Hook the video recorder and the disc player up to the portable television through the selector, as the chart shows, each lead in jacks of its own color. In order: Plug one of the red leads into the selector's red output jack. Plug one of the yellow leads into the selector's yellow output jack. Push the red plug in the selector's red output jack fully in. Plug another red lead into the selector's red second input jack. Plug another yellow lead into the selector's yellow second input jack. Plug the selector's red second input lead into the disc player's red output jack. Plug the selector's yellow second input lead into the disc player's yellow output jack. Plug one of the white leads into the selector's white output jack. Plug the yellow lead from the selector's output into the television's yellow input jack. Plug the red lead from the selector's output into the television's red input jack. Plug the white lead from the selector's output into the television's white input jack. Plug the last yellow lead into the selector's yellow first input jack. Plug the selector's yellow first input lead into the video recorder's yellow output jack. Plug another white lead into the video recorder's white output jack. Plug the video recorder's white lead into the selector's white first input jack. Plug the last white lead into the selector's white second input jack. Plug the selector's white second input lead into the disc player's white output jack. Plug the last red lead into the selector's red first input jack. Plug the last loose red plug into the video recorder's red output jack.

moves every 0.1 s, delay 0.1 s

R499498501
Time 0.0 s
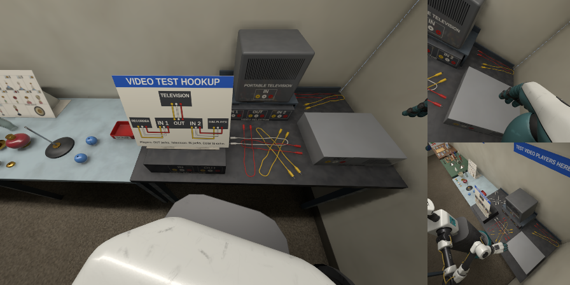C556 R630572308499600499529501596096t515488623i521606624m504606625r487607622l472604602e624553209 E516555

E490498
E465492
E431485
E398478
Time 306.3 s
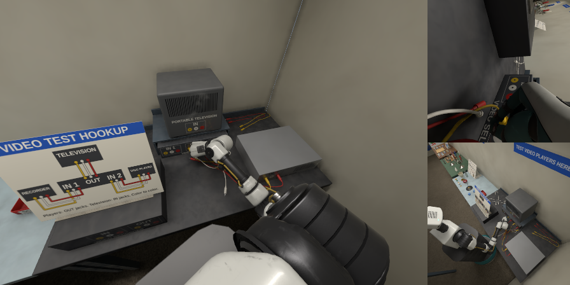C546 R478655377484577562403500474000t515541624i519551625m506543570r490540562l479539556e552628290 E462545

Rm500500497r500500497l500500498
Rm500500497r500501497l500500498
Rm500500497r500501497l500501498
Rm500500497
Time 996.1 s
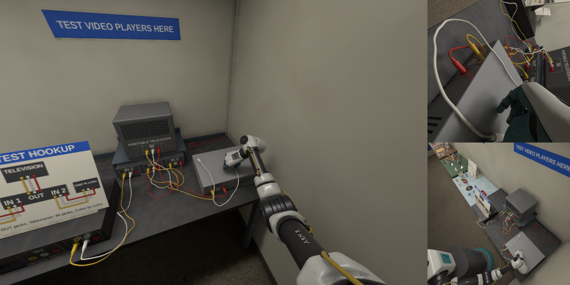C534 R524646402495591542403505478030t515515624i515577626m506543574r490540566l478539560e551608312 E479532

R513468477511498503500t501511499i501490498m500500497r500501498l501500498
R514476474513498504500t500501500i500501500m499500500r500500501l501500500
R509486481509498503500m500500501r500500501l500500501
R502494491504499502500
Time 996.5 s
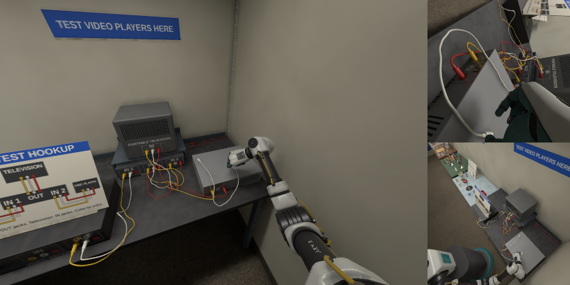C534 R529636395491584553403505476019t516523624i516570624m506543573r490540565l479539559e565614303 E479532

hold
hold
hold
B502501501
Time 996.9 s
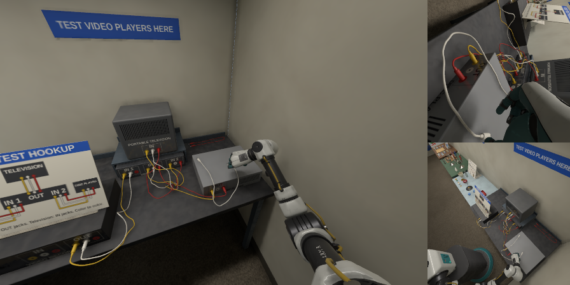C534 R529635394489582556403504476025t515519624i516574625m506543574r490540566l479539560e569614300 E479532

B509504506
B519509512
B529513518
B537517523
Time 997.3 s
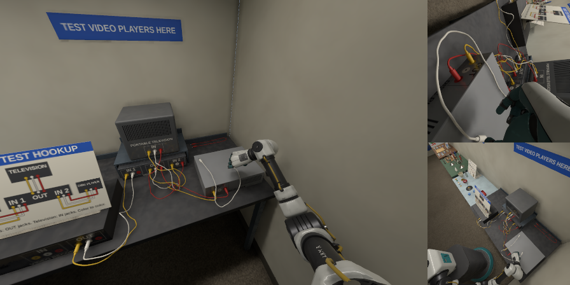C533 R528634394489582556403504476025t515519624i516574625m506543574r490540566l479539560e567614302 E479532

B543520527
B545521529
B544520528
B541519526
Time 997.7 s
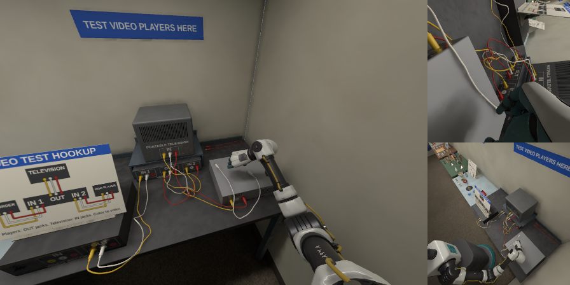C534 R529635394489582556403504476025t515519624i516574625m506543574r490540566l479539560e569614300 E479532

B535516523
B527513518
B517508511
hold
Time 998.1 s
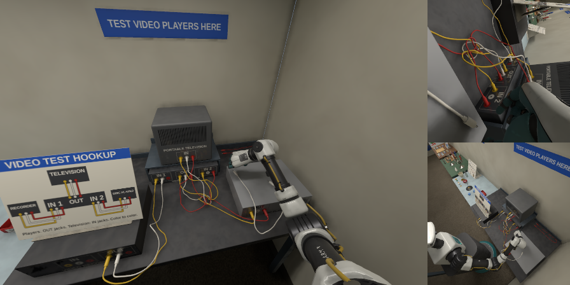C534 R530635393490582556403504476025t515519624i516574625m506543574r490540566l479539560e570614299 E479532

hold
hold
hold
hold
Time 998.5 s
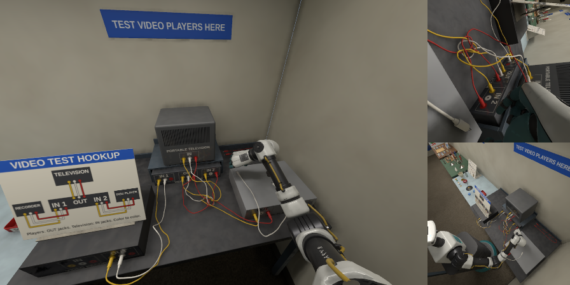C533 R530635393489582556403504476025t515519624i516574625m506543574r490540566l479539560e570614300 E479532

hold
hold
hold
hold
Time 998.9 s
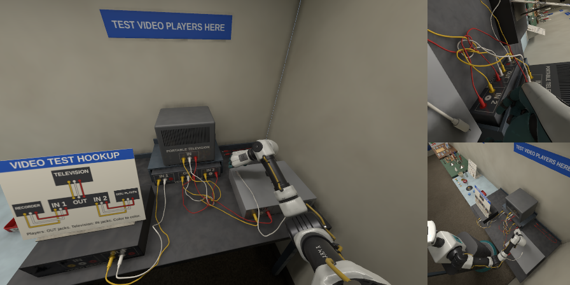C534 R529635394489582556403504476025t515519624i516574625m506543574r490540566l479539560e569614300 E479532

R502500497502498501500t500505500i500493500
R504503495504496502500i500490500
R508507494506494503500t500505500i500495500
R511509492507492504500t500504500i500496500
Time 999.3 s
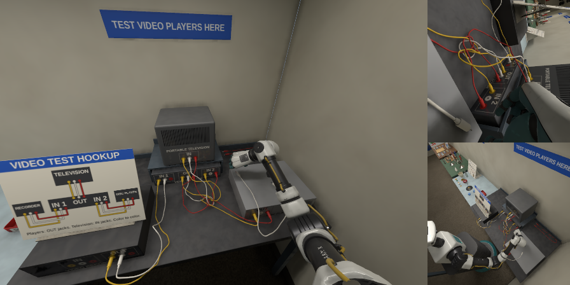C534 R530636393487581557404503473019t515522624i516569625m506543574r490540566l479539560e571614299 E479532

R512509492508491505500t500504500
R512508492508491505500t500504500
R509506494507492504500t500504499i500495499
R506504496505495503500t500502500i499500500
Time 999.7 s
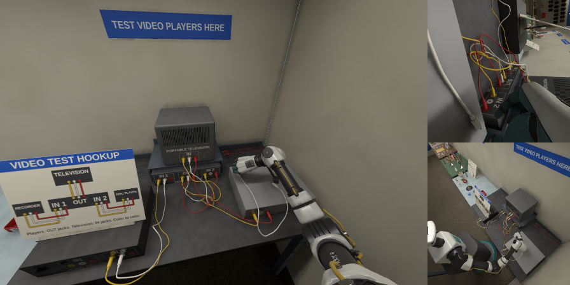C534 R534640391475573563407501463012t515527624i516565626m506543574r490540566l479539560e580613295 E479532

hold
R500500498
R499498498500499500500
hold
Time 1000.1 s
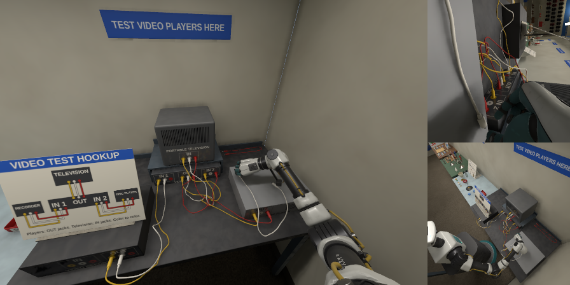C534 R535641390471570565409500459010t515529624i515565625m506544574r490540566l479539560e582612293 E479532

hold
hold
R500505499501500500500
R500511498
R500514498502500501500
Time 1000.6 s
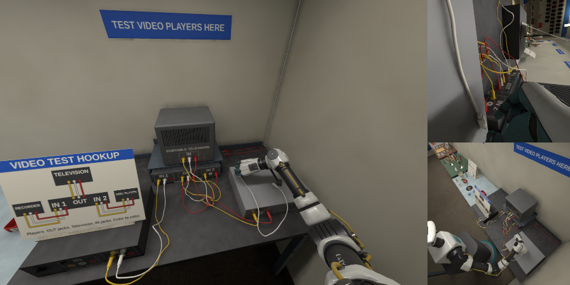C534 R535642390470570565409500458010t515529624i515565625m506544574r490540566l479539560e582612293 E479532

R499511498
R499507498
hold
hold
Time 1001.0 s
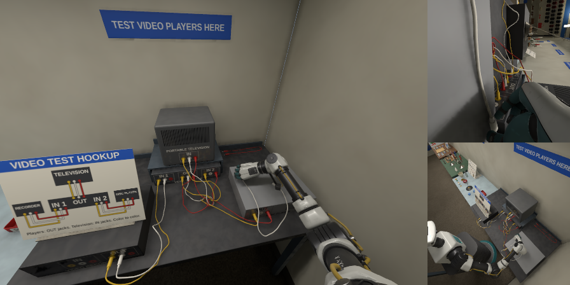C534 R535647390469568566409500458010t515529624i515565625m506544574r490540566l479539560e582613292 E479532

R500499499t500504500i501495500
hold
Rt500505500i500494500
Rt500504500i501494500
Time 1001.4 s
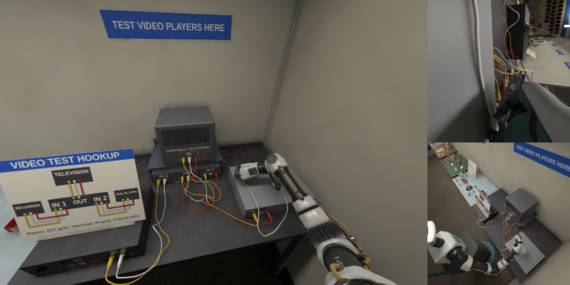C534 R535647390469568566409500458006t515532624i515562626m506544574r490540566l479539560e582613292 E479532

Rt500504500i501493500
Rt500505500i501492499
Rt500503499i501494498
Rt501508497i502490496m500500498r500500498l500500498
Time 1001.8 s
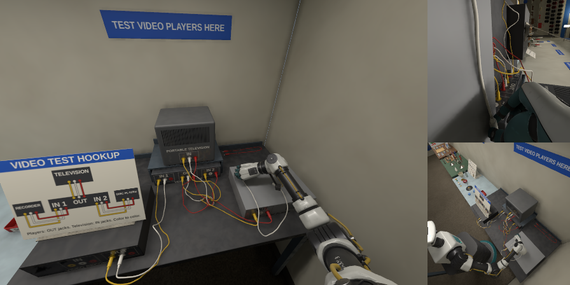C533 R535647390469568566409500458001t515535625i516558627m506544574r490540566l479539560e582613292 E479532

Rt502513495i503486494m500500497r500500497
Rm500500497l501500497
R499500499t501513496i502485495m500500497r500500497
Rm500500497r500500497l501501497
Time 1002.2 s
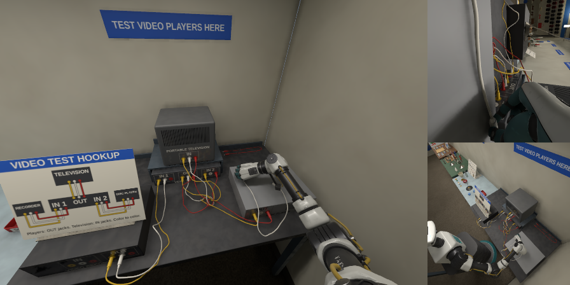C533 R535647390469568567409500458000t515536624i516558626m506544571r491540563l479539557e582613292 E479532

R499499499m500500497
R500498499t502513496m500500497r500500497l500500498
R499496499m500500497l500500498
R498493499t502512497i502488496m500500497r499500497l500500498
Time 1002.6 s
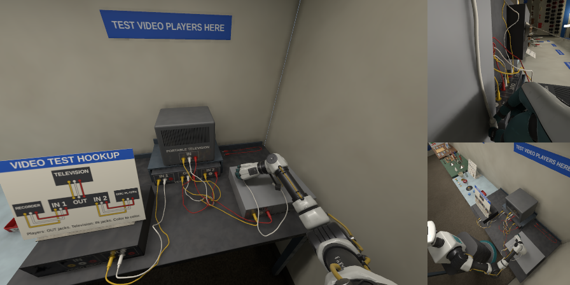C534 R536647390469568566409500458000t515535624i516557626m507544567r491540560l479540554e582613292 E479532

R497490499t501507498i501492498m500500497r499501498l500501498
R497487498i501494498m500501498
R496487498m500501500r500502500l500501500
R494487498t501507498m500500501
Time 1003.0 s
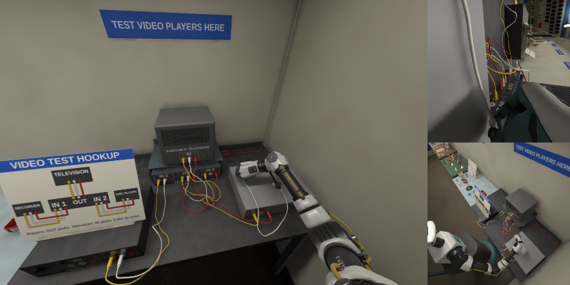C534 R535643390469568566409500458001t515535625i516557626m507545564r490541557l479541552e582613292 E479532

R494490498r500501501l500500501
hold
hold
hold
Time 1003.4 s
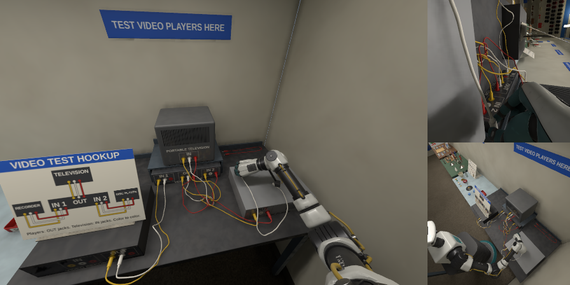C534 R533641389469568566409500458001t515535624i516558626m507544565r490542558l478541553e583612292 E479532

R494499499500501500500
R489499499500503500500
R483499498500504500500
R480499498500504500500
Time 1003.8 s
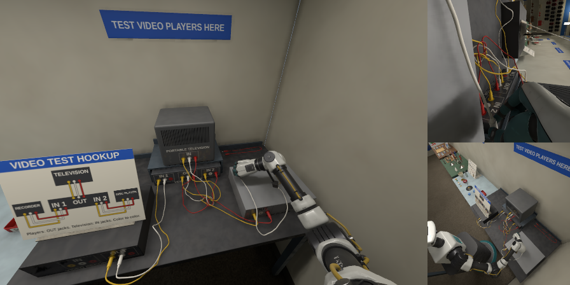C534 R531641389471568567408500460001t515535624i516558626m507544565r490542558l478541553e581614292 E479532

R476499499500504500500
R474499499500505500500
R474500499500506499500
R475501498500506499500
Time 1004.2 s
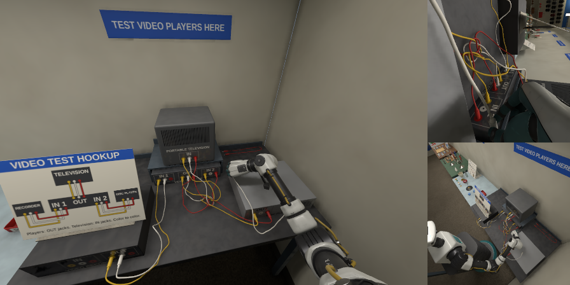C534 R522641389475569568406500466001t515535624i516558626m507544565r490542558l478541553e574619291 E479532

R476503499500505500500
R476504499500505500500
R476506500500505500500
R477507500500506500500
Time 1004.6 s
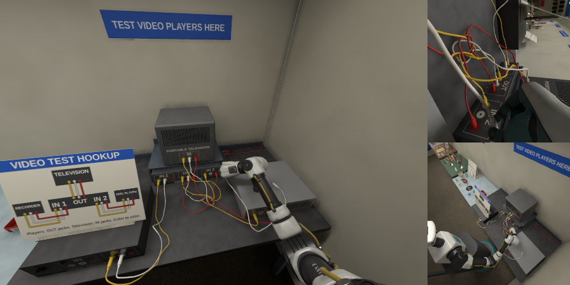C534 R512644390481569570404500473001t515535624i516558626m507544565r490542558l478541553e564624290 E479532

R477509500500506500500
R477510500500505500500
R478511501500504500500
R481513502500504499500
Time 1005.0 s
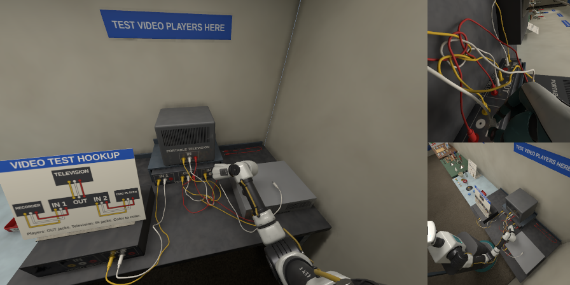C534 R504648390486569571402500480001t515535624i516558626m507544565r490542558l478541553e552629288 E479532

R485515505500503499500
R489517506500502500500
R493516507
R495514505i501492497m500500501
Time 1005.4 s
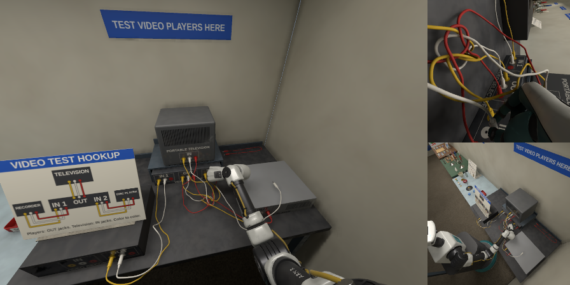C534 R499655393489570571401500484001t515535624i516558626m507544565r490542558l478541553e544630288 E479532

R496511504
R498508501
R499503500
hold
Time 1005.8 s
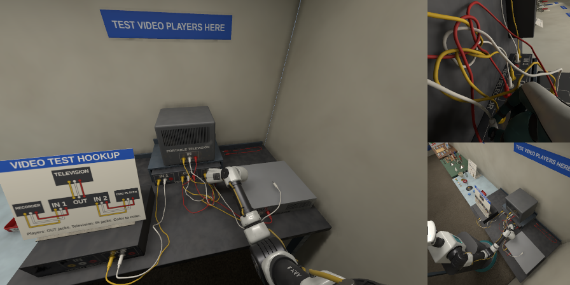C534 R497660395488570571401500484001t515535624i516557626m507544566r490542558l478541553e542629289 E479532

hold
R500498499
hold
R501498500
R501498501
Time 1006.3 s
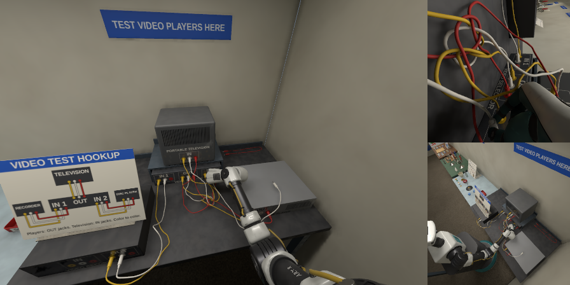C534 R497660395488570571401500484001t515535624i516557626m507544566r490542558l478541553e542629289 E479532

R502497503
R501497503
R501497503
R501497502
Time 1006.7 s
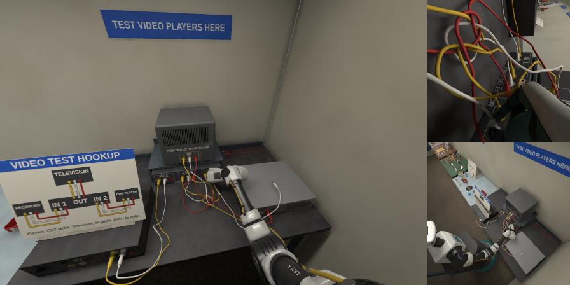C534 R498660396489570571401500484001t515535624i516557626m507544566r490542558l478541553e542629290 E479532

R501497502
R500498502
hold
R499498502
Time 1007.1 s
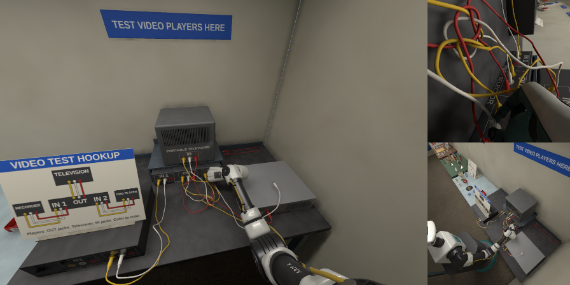C534 R499659397488570571401500484001t515535625i516557626m507544566r490542558l478541553e542628291 E479532

R499498503t500508498i501491498
R499498499t501510497i502489497m500500499r500500499l500500499
Ri502488496m500500498r500501498l500501499
Rt500511497m500500497l500501498
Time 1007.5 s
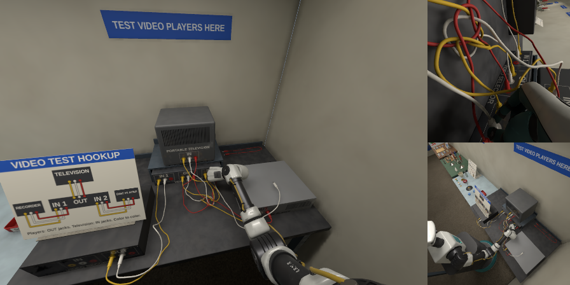C533 R499659398488570571401500484001t516535625i516557626m507544566r490542558l478541553e542628292 E479532

hold
hold
hold
R499498498t500510497i501491497m500501499r500500499
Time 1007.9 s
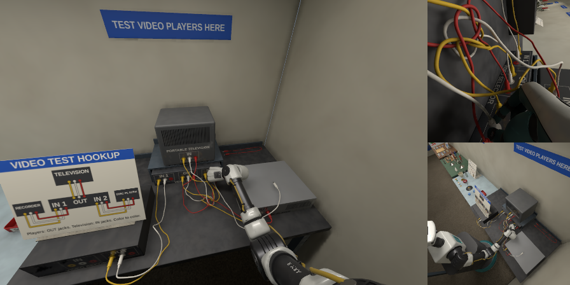C534 R499660397489570571401500484001t516534625i516556626m507544563r490543557l478542551e542628292 E479532

R499498497t500508498i501493498m500500501r499500500l501500501
R498498497r500500501
R497499497m500499502r500499502l501499502
Rm500500502
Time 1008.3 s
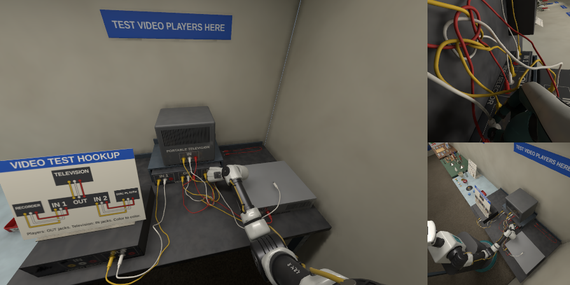C534 R498659397488570571401500484002t515534625i516557626m507545564r490543557l478542552e542628291 E479532

hold
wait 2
R499499498
hold
hold
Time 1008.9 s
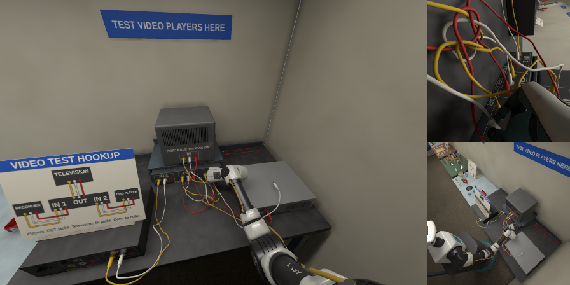C534 R498660397488570571401500484002t515534625i516557626m507545566r490542558l479541553e542628291 E479532

R499499499
R499499500
R499498501
R499497502
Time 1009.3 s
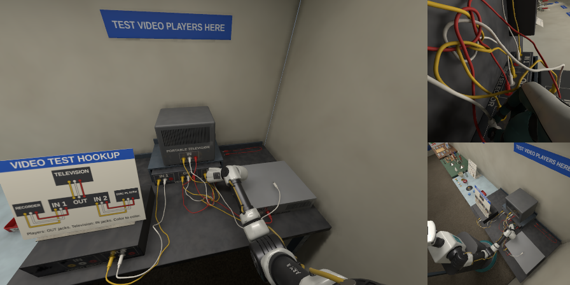C534 R498660397488570571401500484002t515534625i516557626m507545566r490542558l479541553e541628291 E479532

R499497502
R499498502
R499498502
R500499502
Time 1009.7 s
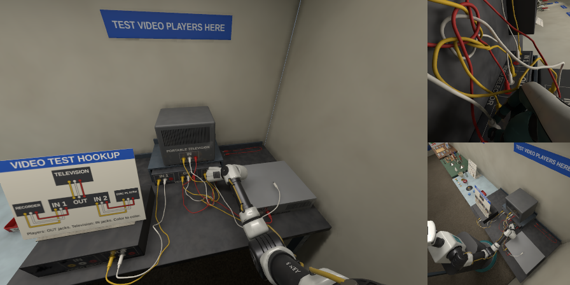C534 R498660398488570571401500484002t515534625i516557626m507545566r490542558l479541553e541628292 E479532

Rt501509497i502491497
R499498499t501510497i502489497
R499498499t501511497i502488496m500500498r500501499l500501499
Rr500501498
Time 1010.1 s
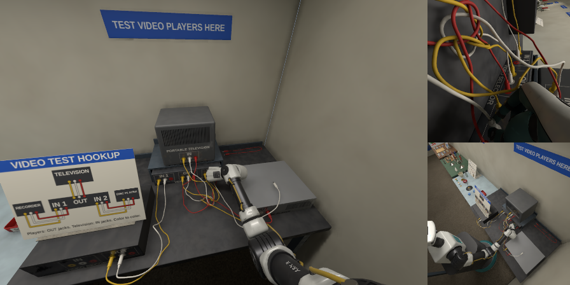C534 R497660398488570571401500484001t515535625i517556626m507545565r490542558l479541553e541627292 E479532

Rm500500498l500501499
Rl500500499
R500498499
Rt501510497i501491497
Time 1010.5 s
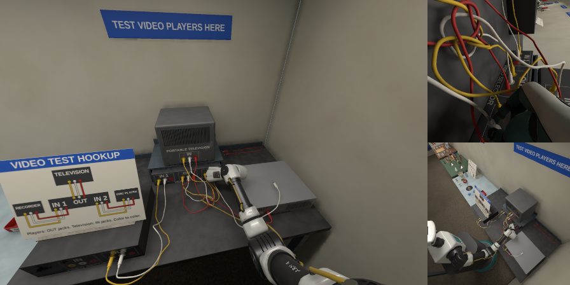C534 R497660398488570571401500484001t515534625i517556626m507545563r490543557l478542551e541627292 E479532

R500498500t501509497i501492497
R500499501m500500501r500500501l501500501
Ri501491497
R499498501t500511497i501489496
